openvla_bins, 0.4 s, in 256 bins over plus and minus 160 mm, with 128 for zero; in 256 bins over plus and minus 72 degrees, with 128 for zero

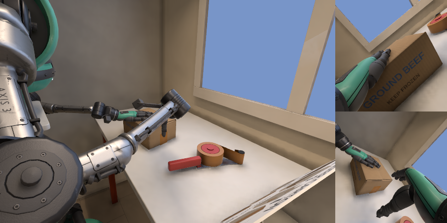R -8 41 655, -7 70 71, 0 -72 70, 96, tips 20 -9 124, 21 107 124, 4 107 125, -13 109 121, -30 107 100. L -146 92 876, 43 78 46, -81 56 -18, 29, tips 54 -105 73, 27 -143 97, 5 -154 101, -17 -146 97, -40 -124 83. Base. Camera 435, 1 -94 -34

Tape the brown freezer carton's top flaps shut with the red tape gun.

152 149 116 115 127 106 205 127 140 129 128 116 129 128 117 128 128 117 128 129 119 133 128 128 128 128 128 128 77 127 128 129 128 128 128 128 128 129 127 129 128 128 128 129 128 128 128
